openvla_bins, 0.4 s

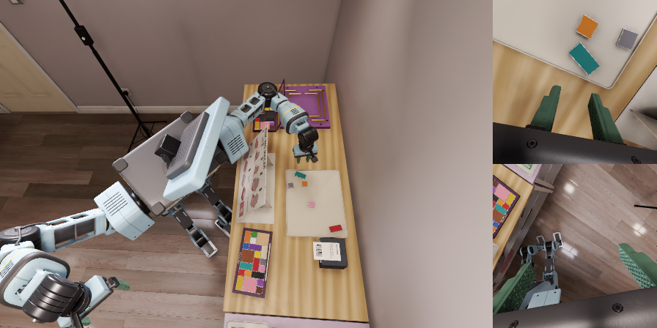R -378 375 720, 7 51 86, -72 62 -30, 110. L 292 -19 1382, 7 51 86, -99 15 -1, 37. Base. Camera 1310, -7 -51 -86

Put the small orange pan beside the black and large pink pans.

128 128 128 128 128 128 255 137 192 135 131 150 163 87 128 128 128
